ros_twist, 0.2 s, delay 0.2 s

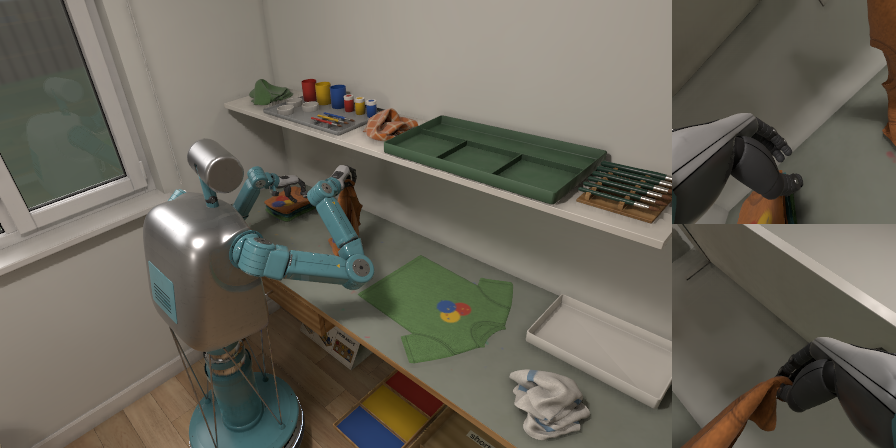R 585 -111 1122, 67 20 -71, 68 21 70, 0, tips 13 46 121, 21 57 125, 3 57 124. L 560 184 977, 34 -1 -94, -94 3 -34, 30, tips 15 -24 124, 21 -69 126, 4 -69 125. Base. Camera -422 -1223 1875, 54 66 -52, 73 -68 -9

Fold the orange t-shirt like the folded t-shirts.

right_twist: {linear: {x: 0.000, y: 0.000, z: 0.000}, angular: {x: 0.00, y: 0.00, z: 0.00}}
right_gripper: {position: 0.000}
right_thumb: {thumb_x: 0.000, thumb_y: 0.000, thumb_z: 0.000}
right_index: {index_x: 0.000, index_y: 0.000, index_z: 0.000}
right_middle: {middle_x: 0.000, middle_y: 0.000, middle_z: 0.000}
left_twist: {linear: {x: 0.000, y: 0.000, z: 0.000}, angular: {x: 0.00, y: 0.00, z: 0.00}}
left_gripper: {position: 0.030}
left_thumb: {thumb_x: 0.000, thumb_y: 0.000, thumb_z: 0.000}
left_index: {index_x: 0.000, index_y: 0.000, index_z: 0.000}
left_middle: {middle_x: 0.000, middle_y: 0.000, middle_z: 0.000}
cmd_vel: {linear: {x: -0.196, y: -0.001}, angular: {z: 0.01}}
